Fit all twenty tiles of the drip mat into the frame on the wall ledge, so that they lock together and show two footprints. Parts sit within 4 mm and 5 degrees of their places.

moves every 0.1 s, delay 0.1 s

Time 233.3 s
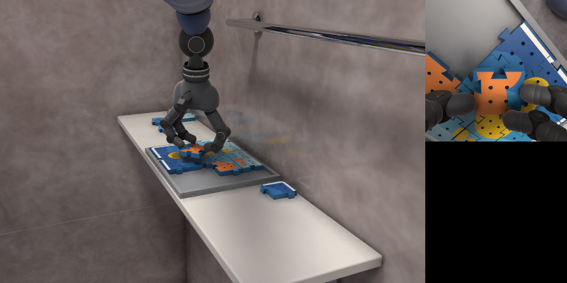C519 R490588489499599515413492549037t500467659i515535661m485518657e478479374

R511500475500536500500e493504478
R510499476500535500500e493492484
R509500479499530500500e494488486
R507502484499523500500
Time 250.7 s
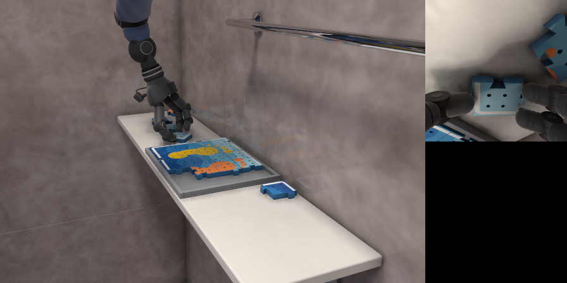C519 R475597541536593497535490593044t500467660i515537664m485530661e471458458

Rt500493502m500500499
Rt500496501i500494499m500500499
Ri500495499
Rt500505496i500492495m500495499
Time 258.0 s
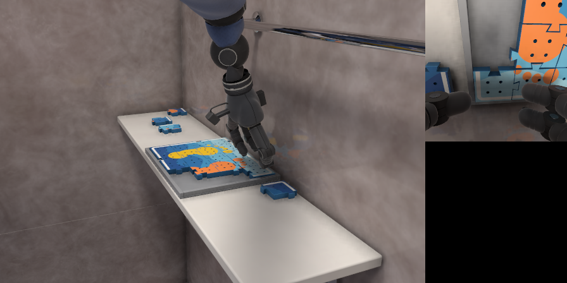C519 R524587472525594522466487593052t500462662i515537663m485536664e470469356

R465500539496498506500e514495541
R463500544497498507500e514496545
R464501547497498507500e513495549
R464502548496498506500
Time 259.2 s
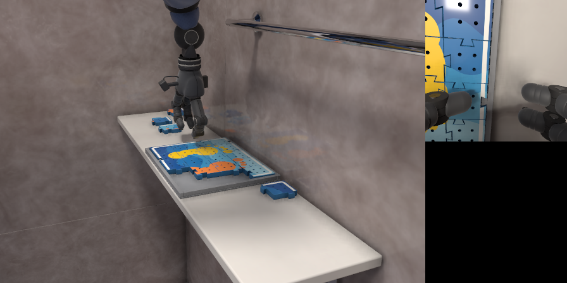C519 R483589529498600508460492591052t500462662i515537663m485536664e480465421

R472501553496498506500e491508562
R473500552497498506500e488507560
R476500545497498505500e487507553
R481500535498498504500
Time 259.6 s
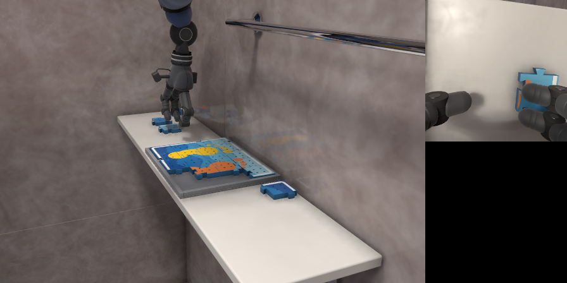C519 R472590552489599502458494591052t500462662i515537663m485536664e477467447

R488502522499499502500
R494505511
R497504503500500500500
R499501501
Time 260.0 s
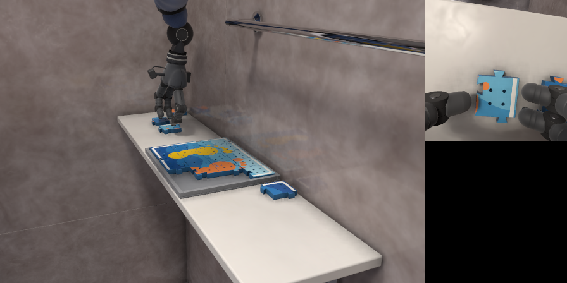C519 R466592562485599499457494590052t500462662i515537663m485536664e473470459

hold
hold
R500502501
R501506502500501500500
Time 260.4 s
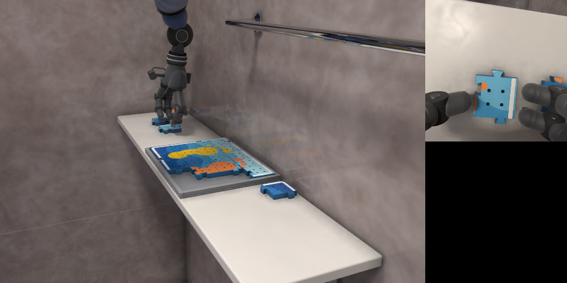C519 R466592562485599499457494590052t500462662i515537663m485536664e473470460

R501508502
R500508501500501500500
R499506500
R499504500
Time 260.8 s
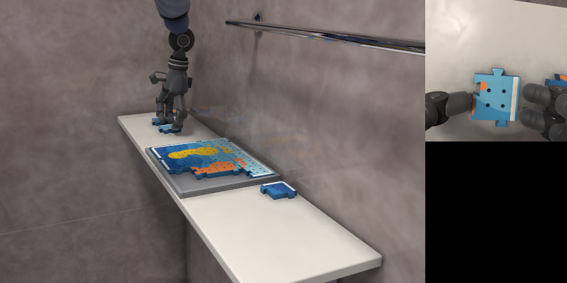C519 R467596563484599499458494591052t500462662i515537663m485536664e474473460

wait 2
R499499501
hold
Rt500502498i500496496m500496496
Rt500511496i500488496m500489496
Rt500511497i500488497m500489497
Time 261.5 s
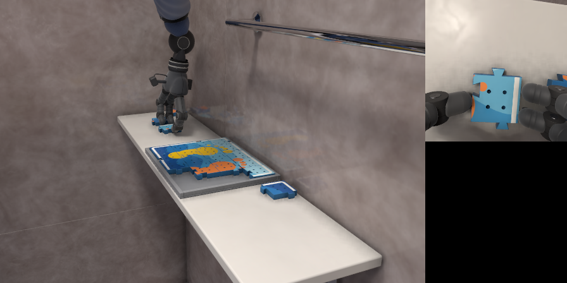C519 R467597563484599499458494591051t500462662i515536663m485536663e474474461

Rt500498501i500489499m500502500
Rt500497501i500501499m500500499
Rt500502500i500500499m500497498
Rt500502500i500502499m500498499
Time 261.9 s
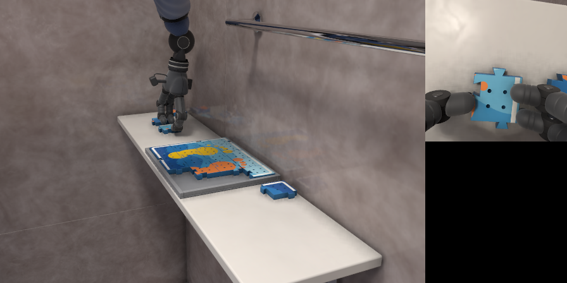C519 R467597563484599499458494591042t500464661i515524660m485533661e474474460

Rt500503498i500499500m500497498
Rt500503496
R499499500
Rt500503498i500499500m500496499
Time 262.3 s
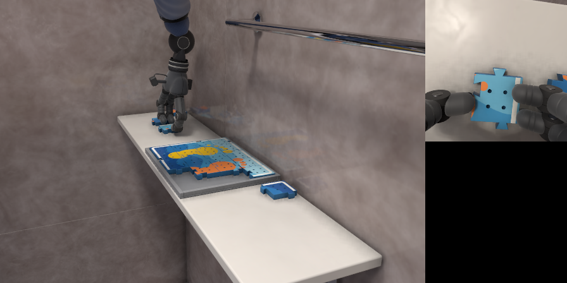C519 R467597563484599499458494591042t500465660i515525659m485534660e474474461

R500498499
Ri500499500m500495498
R499497500t500504499i500498500m500494498
R499497501
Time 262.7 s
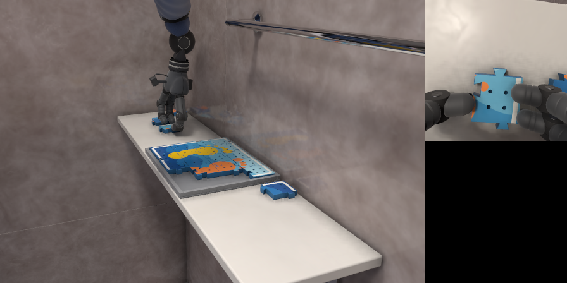C519 R468597562484599499458494591041t500465659i515525659m485534661e474474460

R499496501t500505498i500498499m500493497
R498494501t500506498
R498492501i500498499m500492497
R499490500
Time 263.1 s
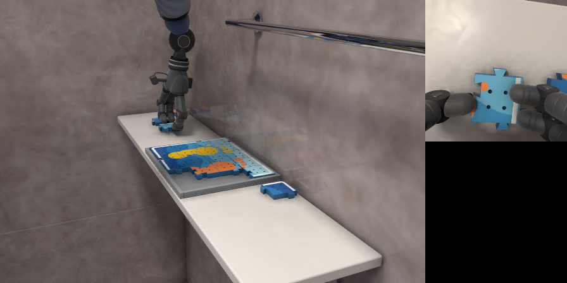C519 R467596563484599499458494591040t500465659i515523658m485534660e474473460

R500490500t500507498m500491497
R500490500t500507497i500498499
R499494501
Rt500508497m500489496
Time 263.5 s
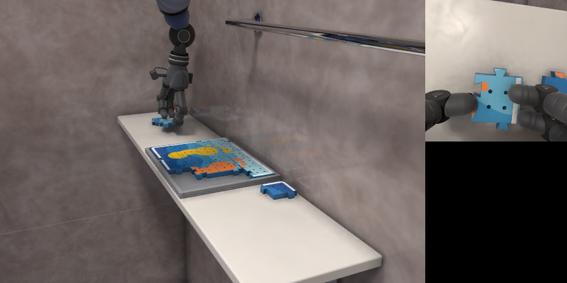C519 R468592563484599499458494591039t500466659i515521658m485534660e474471459

R498499500
hold
R499498500e499499502
R499493499500498500500e499496500
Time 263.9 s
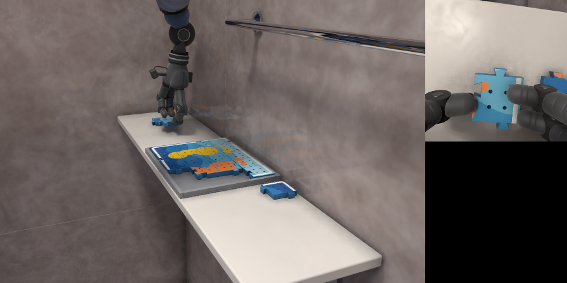C519 R468591563484599499458494591039t500466659i515520657m485534661e474471459

R501489495500495500500e499492498
R506490485500486500500e499488495
R510494474500476500500e499484491
R513497467500469500500e499482488
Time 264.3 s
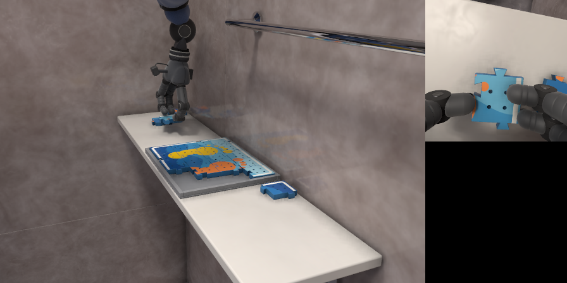C519 R469589559485599498449494586038t500466659i515520657m485534661e473467458

R516497463500465500500e498478487
R515498462500464500500e498479488
R513499461500463500500e497478487
R513500461500463500500
